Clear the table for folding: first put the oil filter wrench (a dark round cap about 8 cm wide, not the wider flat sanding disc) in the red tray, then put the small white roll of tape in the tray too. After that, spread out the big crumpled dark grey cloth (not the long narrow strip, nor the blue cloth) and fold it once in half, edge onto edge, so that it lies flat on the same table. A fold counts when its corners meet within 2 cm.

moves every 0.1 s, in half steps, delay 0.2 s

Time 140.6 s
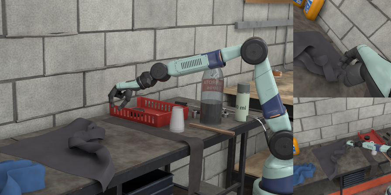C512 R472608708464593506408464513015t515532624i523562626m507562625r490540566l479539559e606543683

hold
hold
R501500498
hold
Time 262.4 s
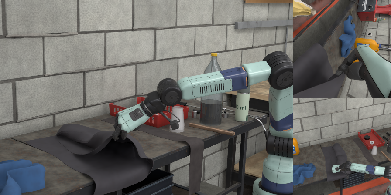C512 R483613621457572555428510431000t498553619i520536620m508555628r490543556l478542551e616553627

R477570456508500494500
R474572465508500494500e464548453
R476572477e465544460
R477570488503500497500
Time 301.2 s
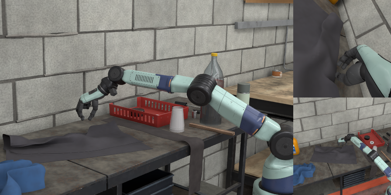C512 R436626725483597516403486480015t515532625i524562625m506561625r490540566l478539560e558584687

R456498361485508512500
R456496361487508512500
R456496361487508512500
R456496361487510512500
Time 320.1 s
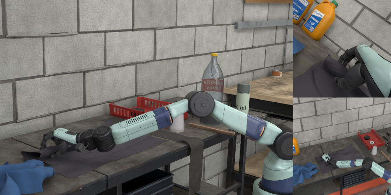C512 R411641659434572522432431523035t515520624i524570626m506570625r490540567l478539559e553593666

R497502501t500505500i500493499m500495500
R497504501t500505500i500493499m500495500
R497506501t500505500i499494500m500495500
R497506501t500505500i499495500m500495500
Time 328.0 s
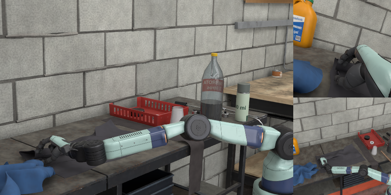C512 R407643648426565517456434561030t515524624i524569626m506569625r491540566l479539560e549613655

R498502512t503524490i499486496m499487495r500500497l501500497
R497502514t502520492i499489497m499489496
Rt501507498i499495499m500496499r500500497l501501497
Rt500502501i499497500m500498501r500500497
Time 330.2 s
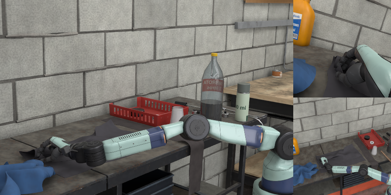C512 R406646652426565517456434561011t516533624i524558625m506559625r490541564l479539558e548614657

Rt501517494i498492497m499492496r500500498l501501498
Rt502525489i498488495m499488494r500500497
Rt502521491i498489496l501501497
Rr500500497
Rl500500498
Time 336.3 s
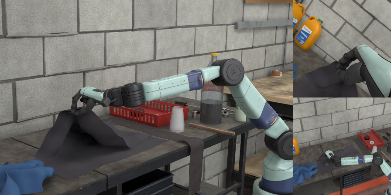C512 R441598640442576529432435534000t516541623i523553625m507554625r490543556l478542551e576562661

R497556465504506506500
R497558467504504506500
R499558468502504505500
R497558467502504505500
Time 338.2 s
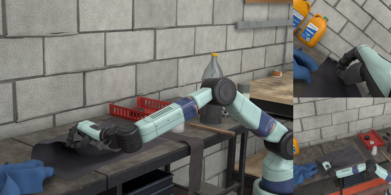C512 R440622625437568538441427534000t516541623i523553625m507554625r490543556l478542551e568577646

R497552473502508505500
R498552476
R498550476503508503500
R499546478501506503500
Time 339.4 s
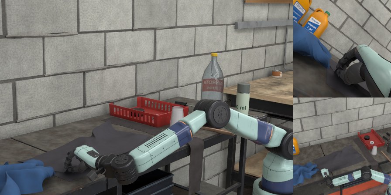C512 R439641617438564544448424538000t516541623i523553625m507554625r490543556l478542551e561595636

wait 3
R503506499
R504512495500502500500
R505518491
R506520489
R508520490500502500500
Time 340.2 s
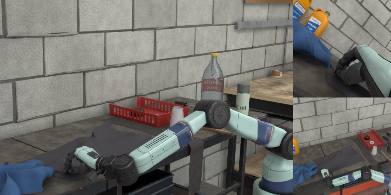C512 R439642616438564545448424538000t516541623i523553625m507554625r490543556l478542551e561595635

R508518490
hold
R502508494500502500500
R501504498
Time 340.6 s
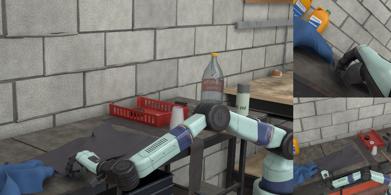C512 R441645615438564545448424538000t516541623i523553625m507554625r490543556l478542551e561597634

hold
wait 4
R499502496
R500504494
hold
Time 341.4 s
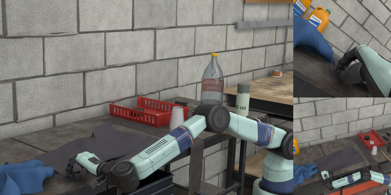C512 R441646615439564546449423539000t516541623i523553625m507554625r490543556l478542551e561598633

R499504496
hold
hold
hold
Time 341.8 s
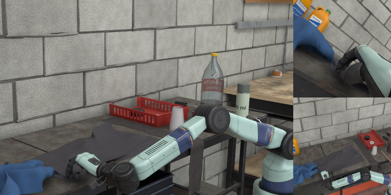C512 R441646614439564546449423539000t516541623i523553625m507555625r490543556l478542551e561599633

R498498499i497488495
R497496501t501515493i499494497m499493496r500499502l501499501
R495494502t500499499i500505500m499504499r500499504l501499503
R494494504t499487501i501513500m500512500r500496507l501498504
R494492504t499485502i500513501m500512501r500498507l501498507
R496492505m500509501r500499505
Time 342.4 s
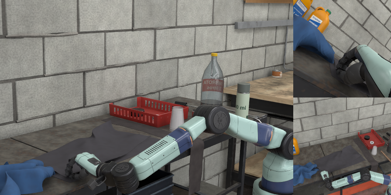C512 R440646614439564546448424539001t516540623i523555624m506556625r490542558l479541553e561599633

R496492505t500493501r500501503
R497494503t500494501m500501500r500500502l500500501
R497496503m500499500
R497498501t500496500m500499500
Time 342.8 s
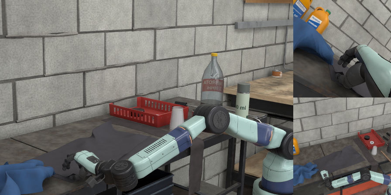C512 R439644614439565546448424539025t515528624i523568625m506568625r490540565l479539559e561598634

hold
hold
hold
hold
R505500493
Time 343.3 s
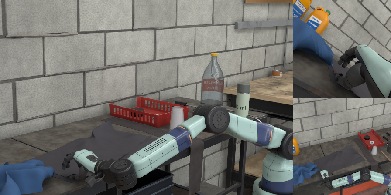C512 R439644615439565546448424539027t515525624i523568625m506567625r490540566l479539559e561599634

R511500487
R516500480
R518500479t500499501
R518502479
R518502479
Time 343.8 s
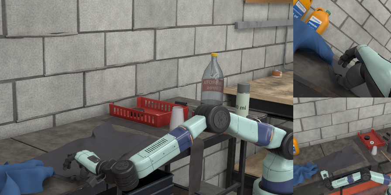C512 R441644612439564546448424539027t515525624i523568625m506567625r490540566l479539559e561598633

R518500479
R519500477
R518498479
R517496481
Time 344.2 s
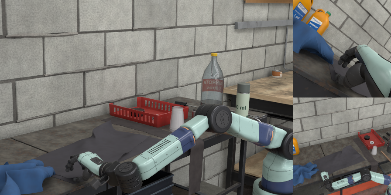C512 R444644609439564546449424539026t515526625i523568625m506567625r490540566l479539559e563597631

R522488486
R525478490t500499500
R530466494t500501500
R529464495
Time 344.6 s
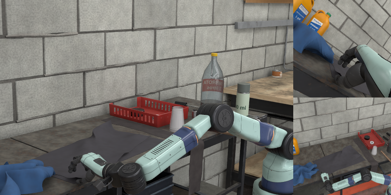C512 R447643606439564546449423539028t515525625i523568625m506567625r490540566l479539559e564595630

hold
R511486500
hold
hold
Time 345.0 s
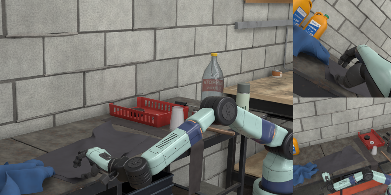C512 R451638606438564546449423539027t515526625i523568625m506567625r490540566l479539559e566590631

hold
R522498523501498503500t500495499i500505500m500505500
R543496545503496503500
R567492568504494506500t500496500
R576492578504492506500
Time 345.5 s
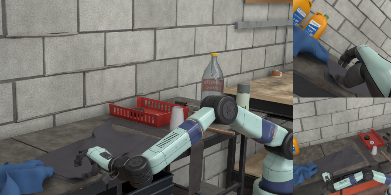C512 R452638607438564545449423538031t515524624i523570625m506570625r490540566l479539559e568586632

R579492583504492506500
R578494585504492506500
R574496585504492506500
R571500589505494504500
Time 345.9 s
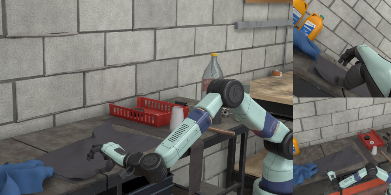C512 R464636619434560544450420534036t515521625i523573625m506572625r490540566l479539559e575571640

R564504588503494503500
R560506589503494503500
R555508590503494503500
R553508591503494503500
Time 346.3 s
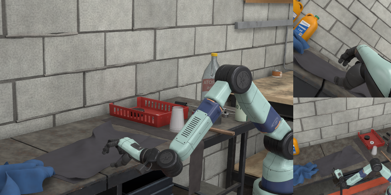C512 R474636631430558543451418530036t515521625i523573625m506572625r490540566l479539559e581563645

R553510591503492503500
R552510593502492505500
R551512590502492505500
R548512587501494504500
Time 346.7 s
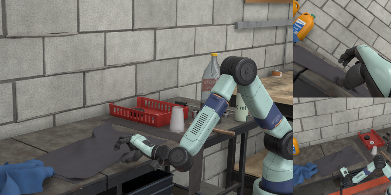C512 R484637647427555540451417527036t515521625i523573625m506572625r490540566l479539559e587556652

R533512575501496503500
R517510559
R501512545
R492512535
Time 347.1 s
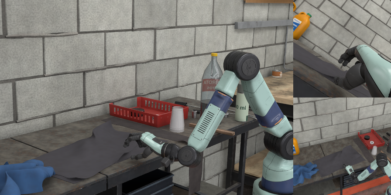C512 R490639659424553538453415524036t515521625i523573625m506572625r490540566l479539559e589554656

R484514533500500500500
R481514529
R484510520
R492506512
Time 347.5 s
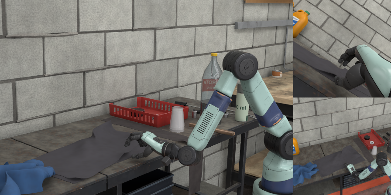C512 R489641667424553538453415524036t515521625i523573625m506572625r490540566l479539559e587554658

hold
hold
R500500500
hold
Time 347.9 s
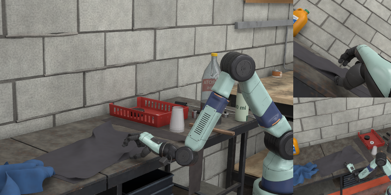C512 R488642669424553538453415524036t515521625i523573625m506572625r490540566l479539559e586555658

R497500501498498495500
R492498506493496485500
R488496511488494474500
R485496514485494469500
R484498516485494465500
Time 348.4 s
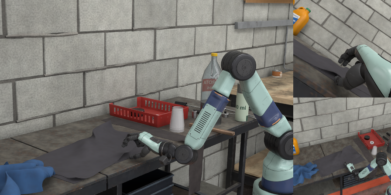C512 R487642669427559535447419526036t515521625i523573625m506572625r490540566l479539559e588553660

R481500517483496464500
R481500517484496462500
R481504517484496462500
R483502513485496469500
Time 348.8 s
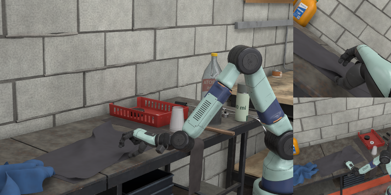C512 R485643672439575528432433531036t515521625i523573625m506572625r490540566l479539559e594549665

R483502511
R485500507
R487500508499500497500
R487500508
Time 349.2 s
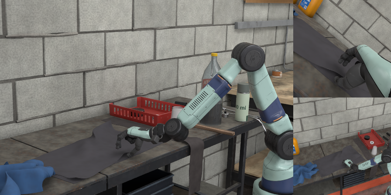C512 R482644674449584522423445533036t515521625i523573625m506572625r490540566l479539559e596547667

R487502508
R487502506
R490500505
R492500504
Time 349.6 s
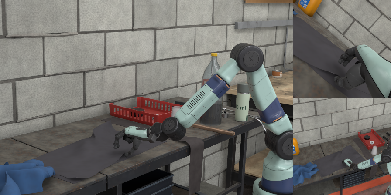C512 R480644675450584522423445533036t515521625i523573625m506572625r490540566l479539559e595548667

R494500504
R495500502
hold
hold
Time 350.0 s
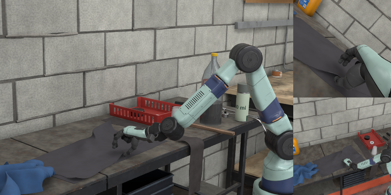C512 R479644675450584522423445533036t515521625i523573625m506572625r490540566l479539559e594548667

hold
R502500501504500508500
R503498499509500518500
R504498499510500525500
R503496497512500527500
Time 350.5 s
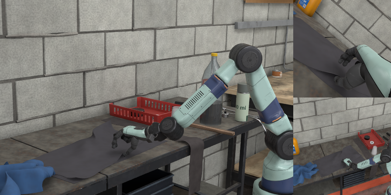C512 R479644676449583522424445533036t515521625i523573625m506572625r490540566l479539559e594548667

R503496497513500530500
R503496497513500530500
R504496499513500530500
R504498499511500529500
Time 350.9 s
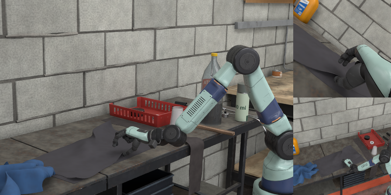C512 R479643676438574527432433529036t515521625i523573625m506572625r490540566l479539559e591550666

R504498499513500528500
R503500499513500528500
R504500499513500528500
R504502501512500527500
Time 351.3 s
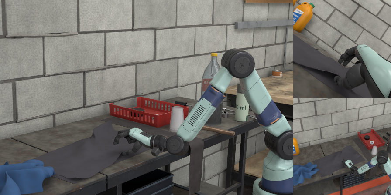C512 R479642676427561532444421524036t515521625i523573625m506572625r490540566l479539559e586554664

R501502503508500520500
R498504506504500512500
R495502507
R495502507
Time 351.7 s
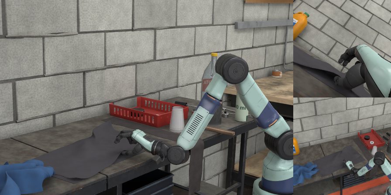C512 R480641676419547535456412519036t515521625i523573625m506572625r490540566l479539559e580558662

R495502507
R497502508
hold
R499500504
